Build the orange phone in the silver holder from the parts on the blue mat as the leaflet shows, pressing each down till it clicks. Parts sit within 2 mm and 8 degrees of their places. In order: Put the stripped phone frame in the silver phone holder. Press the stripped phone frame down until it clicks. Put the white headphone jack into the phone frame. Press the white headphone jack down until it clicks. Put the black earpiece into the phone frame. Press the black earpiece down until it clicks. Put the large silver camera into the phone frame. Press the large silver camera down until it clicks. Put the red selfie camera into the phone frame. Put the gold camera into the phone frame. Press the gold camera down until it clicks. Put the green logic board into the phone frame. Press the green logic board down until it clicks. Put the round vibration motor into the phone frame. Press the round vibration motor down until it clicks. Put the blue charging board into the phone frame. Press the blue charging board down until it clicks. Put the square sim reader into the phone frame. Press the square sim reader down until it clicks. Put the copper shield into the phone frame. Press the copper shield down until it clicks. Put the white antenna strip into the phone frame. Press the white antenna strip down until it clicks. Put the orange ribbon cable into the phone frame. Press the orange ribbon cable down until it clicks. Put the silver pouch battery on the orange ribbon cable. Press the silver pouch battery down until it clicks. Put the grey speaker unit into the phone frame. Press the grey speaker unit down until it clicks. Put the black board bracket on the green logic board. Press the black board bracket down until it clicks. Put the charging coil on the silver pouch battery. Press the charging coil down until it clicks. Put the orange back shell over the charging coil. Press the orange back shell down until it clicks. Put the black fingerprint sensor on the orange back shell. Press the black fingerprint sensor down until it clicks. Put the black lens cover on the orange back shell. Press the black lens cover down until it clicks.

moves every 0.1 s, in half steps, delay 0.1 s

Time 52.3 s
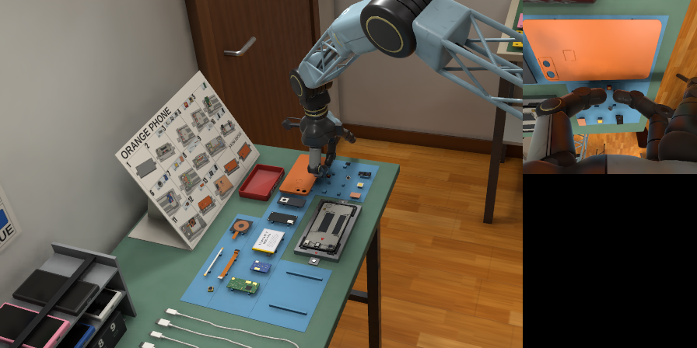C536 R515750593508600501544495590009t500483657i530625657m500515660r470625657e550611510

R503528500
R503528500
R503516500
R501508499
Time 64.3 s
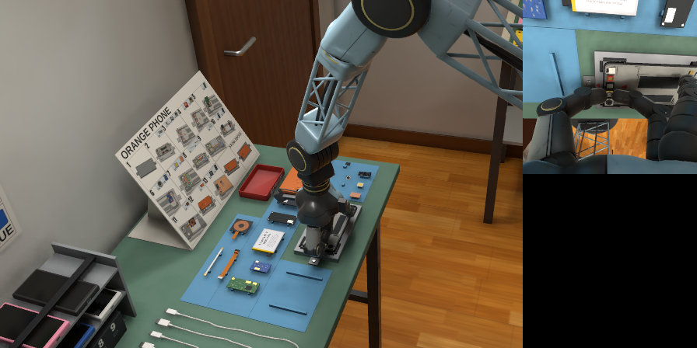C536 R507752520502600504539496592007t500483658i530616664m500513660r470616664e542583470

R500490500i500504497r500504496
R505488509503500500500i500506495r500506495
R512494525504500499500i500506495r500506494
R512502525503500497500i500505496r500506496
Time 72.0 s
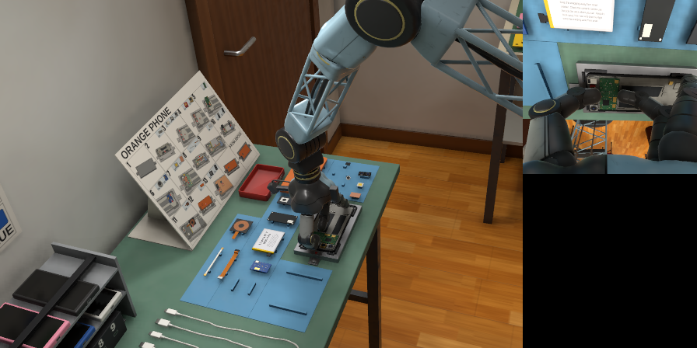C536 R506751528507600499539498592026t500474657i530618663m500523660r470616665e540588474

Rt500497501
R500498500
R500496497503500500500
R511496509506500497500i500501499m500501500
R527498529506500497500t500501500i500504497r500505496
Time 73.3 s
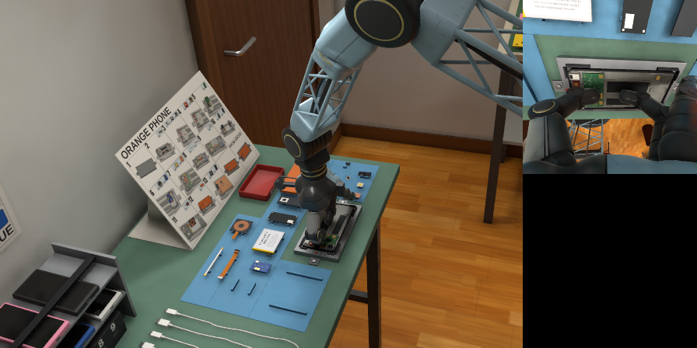C536 R510752533509600503538494592029t500473657i530620661m500525661r470620661e540588475

R504490507501506501500t500506501m500494499
R508478520503518503500t500509501
R516468537504536504500t500504500m500495500
R523470558505552509500t500503500m500495500
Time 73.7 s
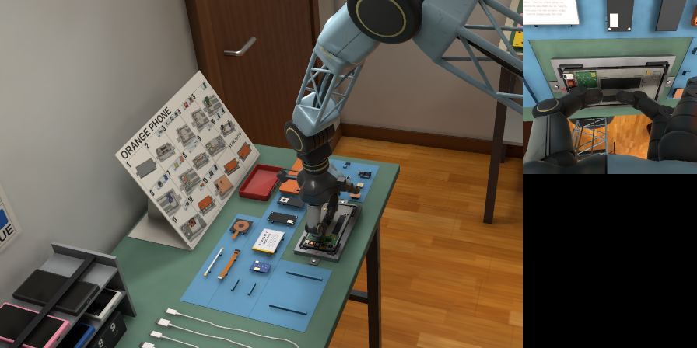C536 R511749535508600504544493589020t500477658i530624657m500520660r470623659e541587475

R530480576508566512500t500502500
R533488586510572510500t500503500m500498500
R532496588512572508500t500500499i500499500m500499500
R529500587514572506500i500498501m500499500r500500499
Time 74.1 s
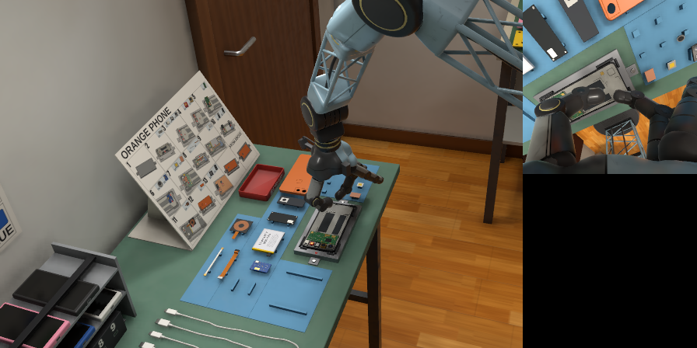C536 R517745551503600506580494559012t500480658i530625657m500516660r470623659e543586479

R530502589514572503500t500499500i500500499m500500501r500502498
R529502590515572502500t500501500i500500501m500499500r500501499
R529504587515572502500i500499501r500502498
R527508579516566499500t500502500i500501500m500500499r500505496
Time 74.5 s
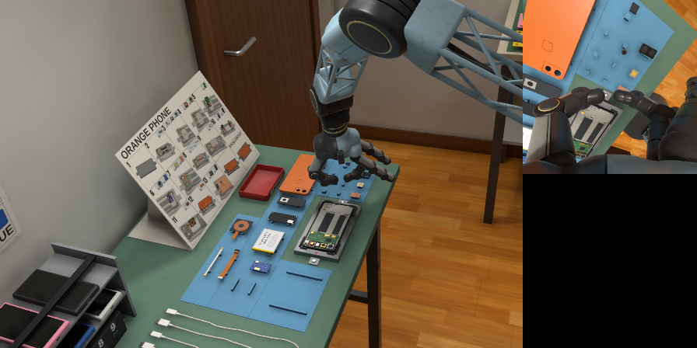C536 R524745573507599515600493500012t500480658i530624657m500515660r470621660e539596480

R524514567511556498500t500502500i500501499m500501500
R515520549509540498500m500501500
R510524529507524499500
R505520514504512499500i500503497r500502498
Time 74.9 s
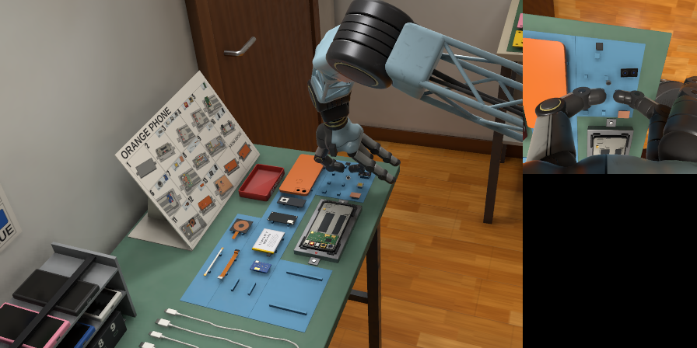C536 R529748586514597518592494462010t500482658i530622659m500515660r470623658e533610482

R501510504
hold
R501500499
hold
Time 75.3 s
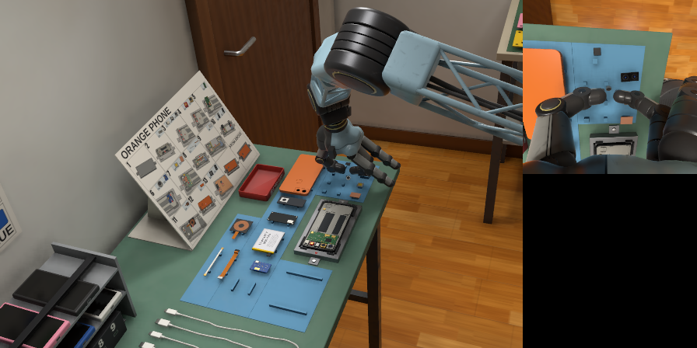C536 R529750587515597518591494459010t500482658i530622659m500516660r470623659e531614483

R500508500497498503500
R503518500491498505500
R504520502490500507500
R501514501493500504500
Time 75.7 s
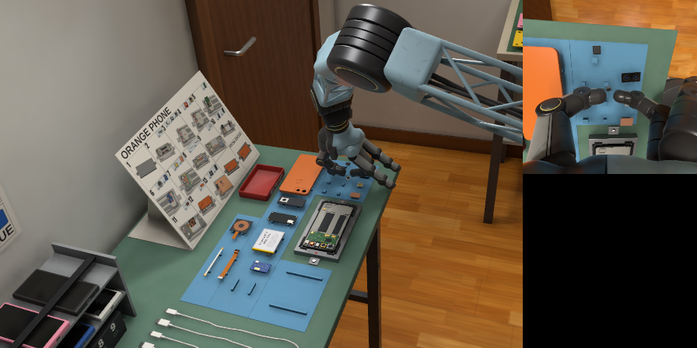C536 R530753587513598515592494460010t500482658i530623659m500516660r470623659e533614485

R499510499
R500510497
R501510499
R501506501
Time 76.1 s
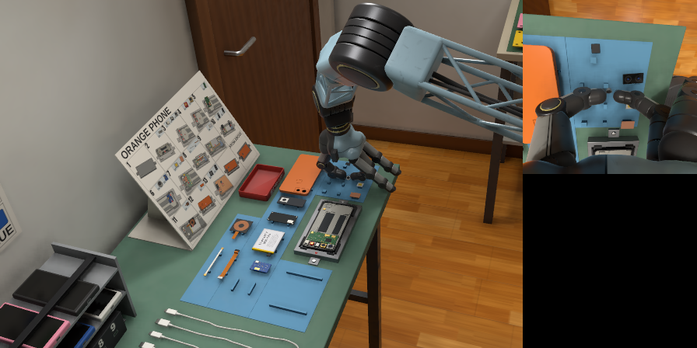C536 R530755587512599513592494460010t500482658i530623659m500516660r470623659e534615488

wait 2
Rt500501500i500502498m500499500r500502498
Rt500505500m500495500
hold
Rm500495500
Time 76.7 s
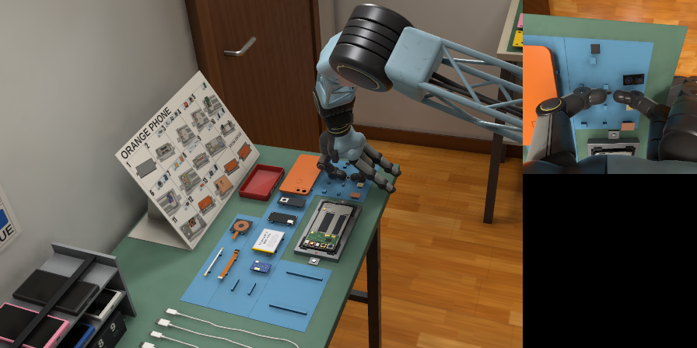C536 R530756587511599513592494460008t500483658i530622659m500515660r470622659e534615489

Rt500504500m500499500
Rt500500499i500502498m500498498r500502498
Ri500500499m500498498r500500499
R500492497499500501500t500499499i500499500r500499501
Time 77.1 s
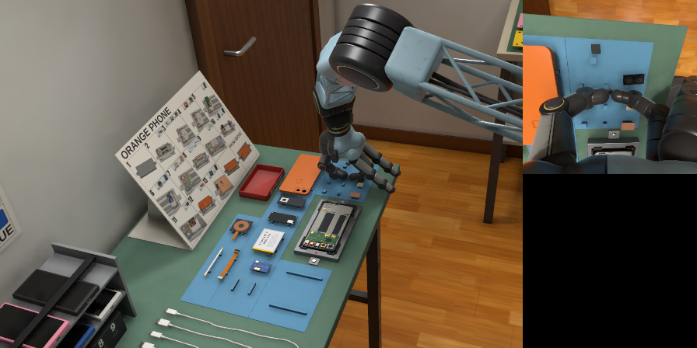C536 R530756587511599513592495460003t500486658i530621660m500513661r470622660e534615489

R498480491
R488470475501500501500
R475468458t500501500i500504497r500501499
R463474436501500501500
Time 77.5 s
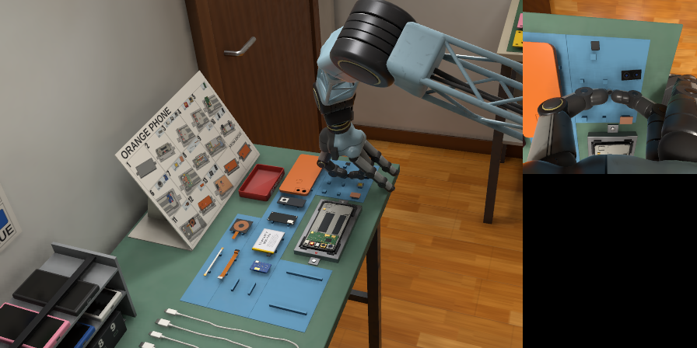C536 R529753586511599512592495460004t500485657i530616665m500512660r470620662e534611486

R458486422i500504497r500499500
R458494416500500503500r500499501
R461498419r500497502
R467502432r500496503
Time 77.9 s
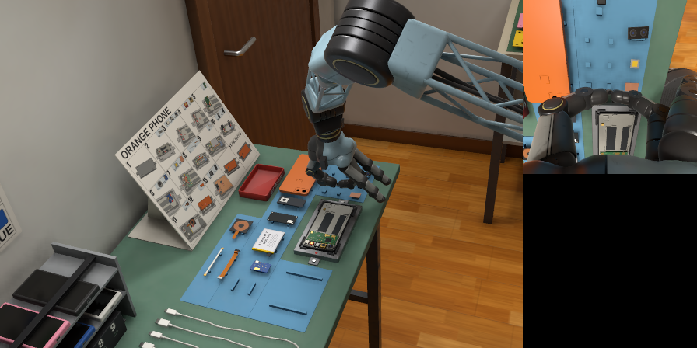C536 R521749571509599513592497461003t500485657i530619662m500512660r470619662e531605474

R474510445500500500500r500498501
R483512467r500499501
R491512484
R497510494
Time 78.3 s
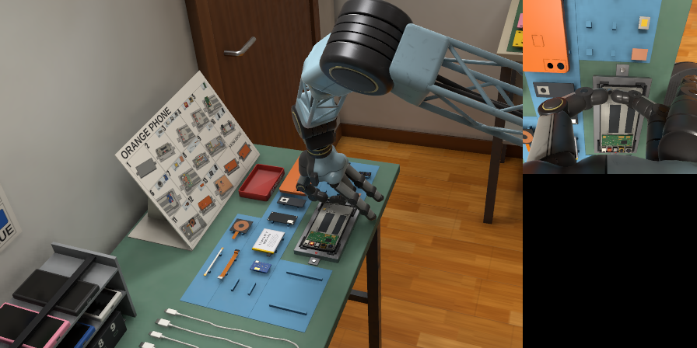C536 R514750557508599514592498460003t500485657i530619662m500512660r470616664e529603465

R499506496
R500502497
hold
hold
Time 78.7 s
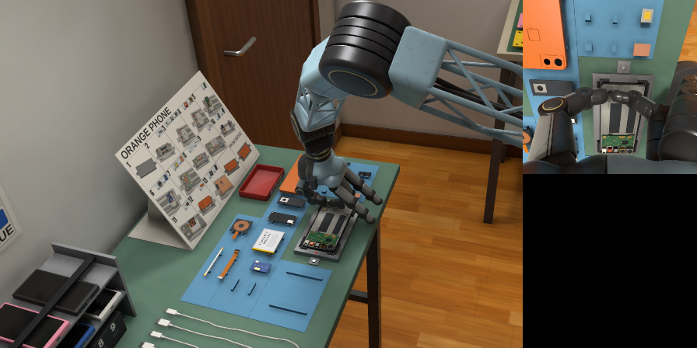C536 R514751556508599514592498460003t500485657i530619662m500512660r470616664e528604464

R503500503
R504500504
hold
hold
R500500500
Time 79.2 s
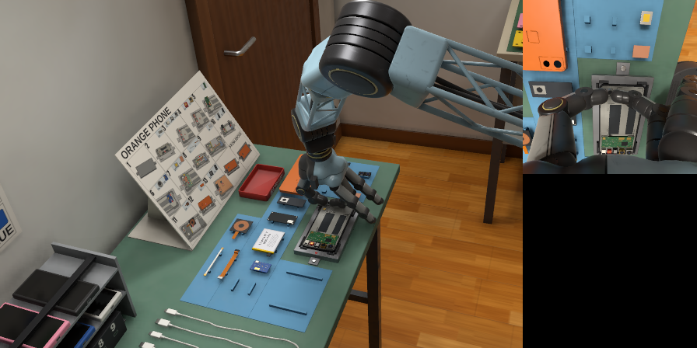C536 R514751556508599514592498461003t500485657i530619662m500512660r470616664e528604465

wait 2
Rt500501500m500499500
Rt500499500m500501500
R500494500499500499500
R501488499499500496500t500498500m500501500
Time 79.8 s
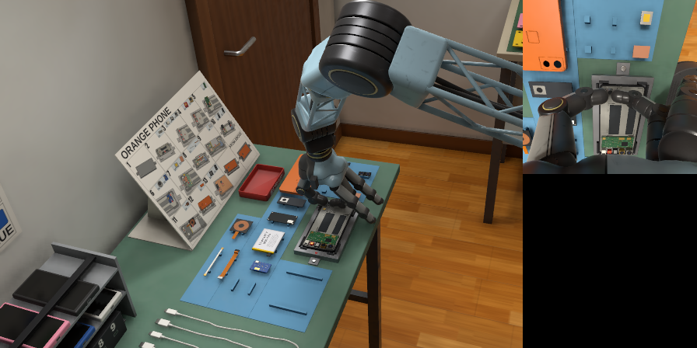C536 R514751556508599513592498460004t500485658i530619662m500512660r470616664e528604465

R514492495497500494500i500501499m500502500r500502498
R524500491497500494500i500503497r500505496
R521508494i500504496r500507494
R509512498r500506495
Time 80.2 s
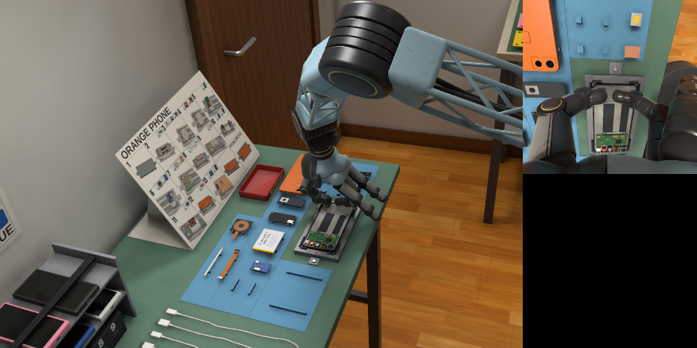C536 R518750555512599512592494461007t500484658i530619662m500514660r470619662e528604464

Rr500504496
R500504500
Rt500499502
hold
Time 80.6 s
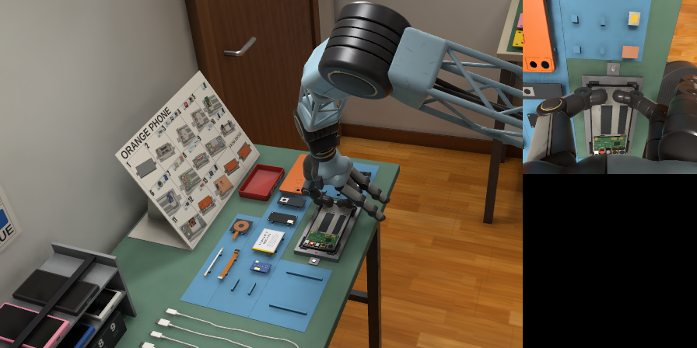C536 R518751555512599512592494461007t500484657i530619662m500514660r470623658e528604464

Rt500497502m500502500
R497492497t500492502m500506500r500501500
R492480491t500487502m500509500
R477472478496500501500t500486502m500511500
R458470460493500504500t500488500m500512500
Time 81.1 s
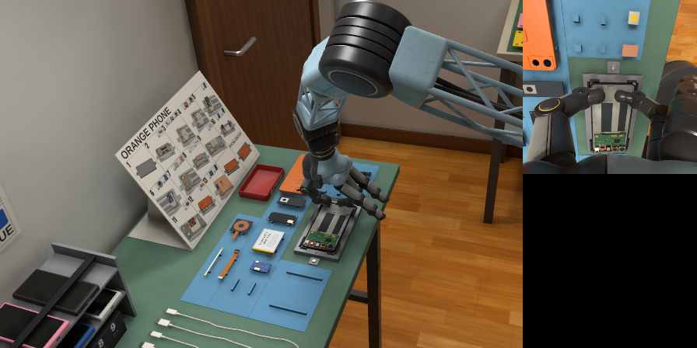C536 R517749554512599512592494461017t500478658i530619662m500519660r470625657e528603463

R437476444494500505500t500491500m500510500
R428484431493500507500
R422494425490500507500
R422498425490500507500t500499500
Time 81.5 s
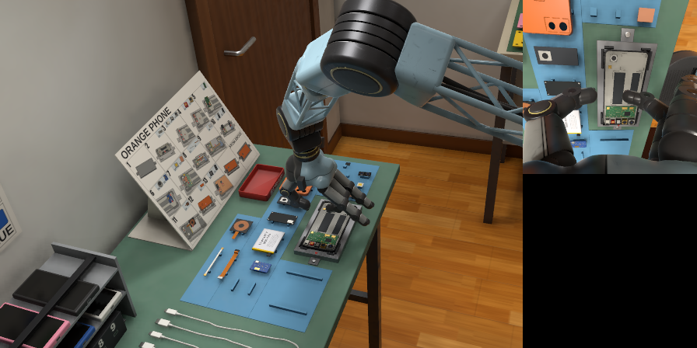C536 R505744543508599507592496461041t500467658i530619662m500531660r470625657e528599456

R421502423491500508500
R425502422491500508500e493504466
R427504423491500508500
R425508428491500508500
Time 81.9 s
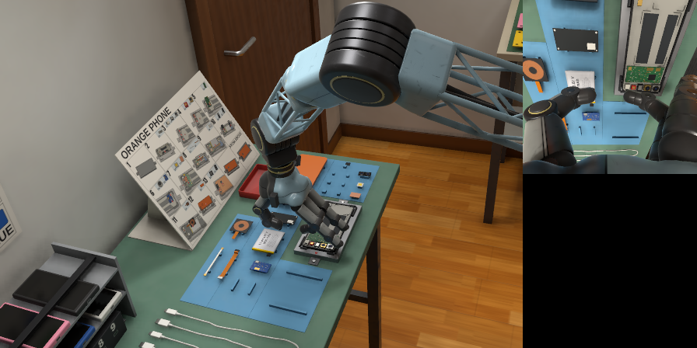C536 R490744528503600501592497461043t500466658i530619662m500532660r470625657e527599449

R435512435493500507500
R448516450494500505500
R466522466496500504500
R479524484497500503500
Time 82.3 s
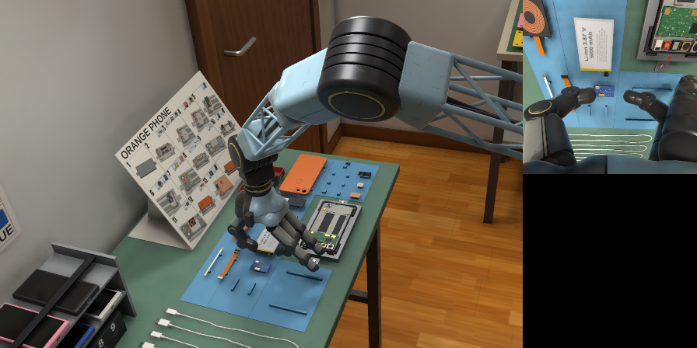C536 R474747512499600495592500461043t500466658i530619662m500532660r470625657e525602444

R493516495
hold
R500500500
hold
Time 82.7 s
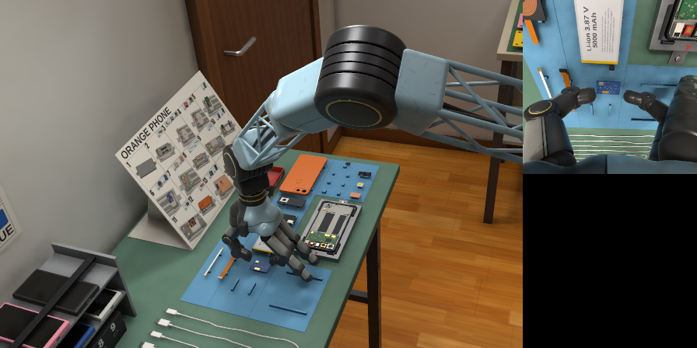C536 R471750509498600494592500461043t500466658i530619662m500532660r470625657e524604444

hold
R500508500499498501500
R499514499
R497516500
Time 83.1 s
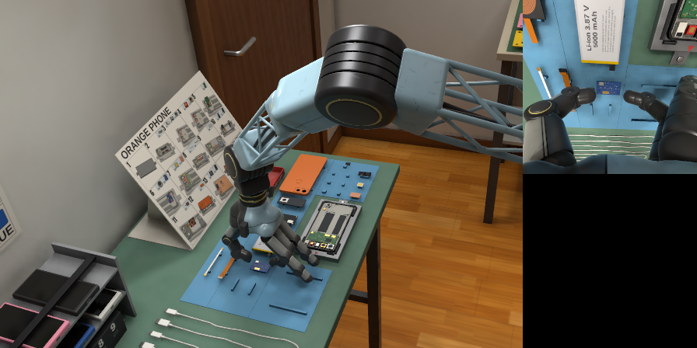C536 R471752509497600494592500461043t500466658i530619662m500532660r470625657e524605445

R499510501
R500506500
R500504500
R500504500
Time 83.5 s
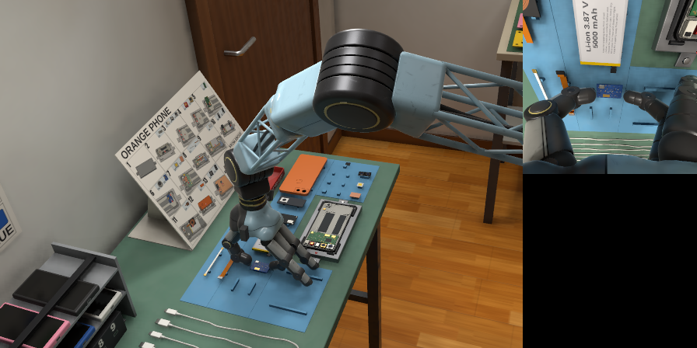C536 R471754509497600493592500461043t500466658i530619662m500532660r470625657e523607445

hold
R501502501
hold
hold
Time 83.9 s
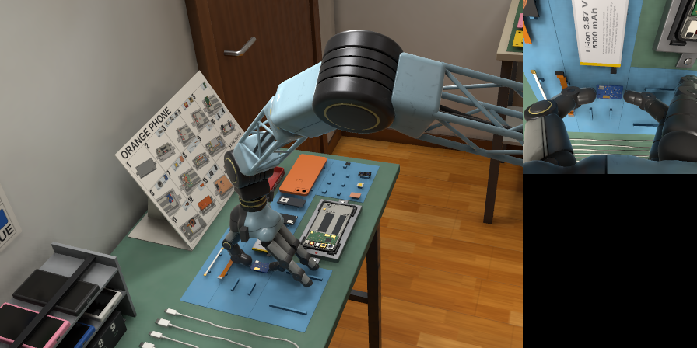C536 R471754509497600493592500461043t500466658i530619662m500532660r470625657e523607446

hold
Rt500505500i500506494m500497500
Rt500507500m500495500
hold
Rm500495500
Rt500499499m500498499
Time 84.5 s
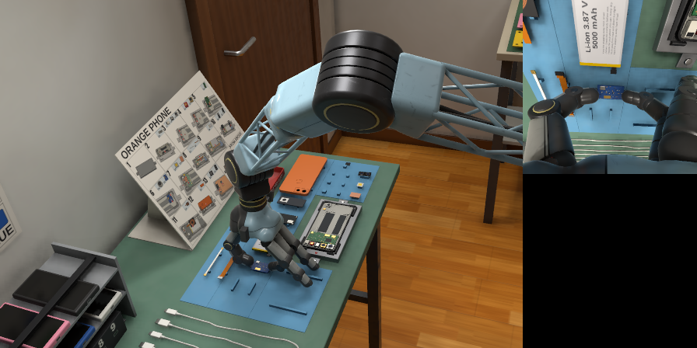C536 R471754509497600493592500461036t500470659i530619662m500529660r470625657e523607446

Ri500503497r500498502
R501494501i500502498r500497503
R501484501t500501499i500502499m500498499r500496503
R512470510r500497503
R530460524i500503498r500498502
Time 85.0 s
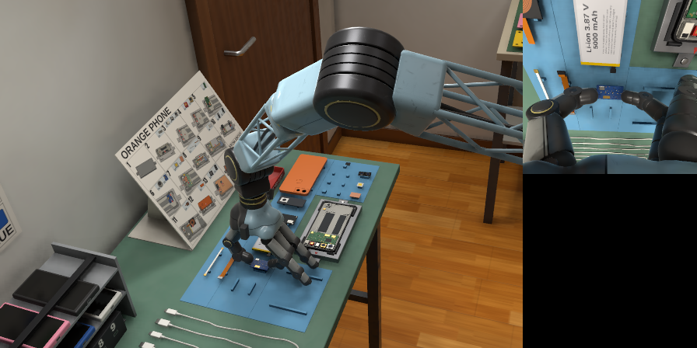C536 R471752510497600494592500461036t500469658i530618663m500528660r470621661e524606445

R555462545r500496503
R578472564i500499501r500498501
R592482576500500500500i500499500
R596490580501500501500
